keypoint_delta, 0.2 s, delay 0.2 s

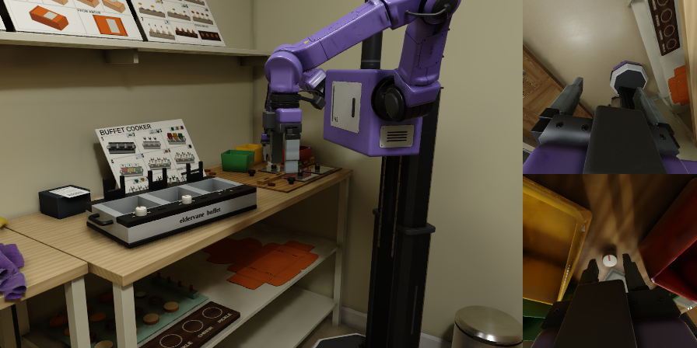R 48 426 2085, 0 100 0, 99 0 10, 46. L 51 202 941, 0 100 0, -26 0 96, 94. Base. Camera 472, 0 24 97, 100 -1 0

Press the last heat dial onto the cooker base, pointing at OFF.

R499522499500501500500501499 L500500500 B500500500
